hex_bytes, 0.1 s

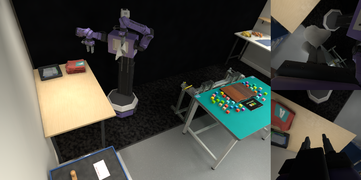R -409 1003 1770, 0 100 -1, 89 -1 -45, 44. L -56 812 1644, 0 100 -1, 44 1 90, 6. Base. Camera 2219, 5 65 76, 100 -8 0

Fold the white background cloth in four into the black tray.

80080080080080080088C800800800800800800FFF86D7FF7D7
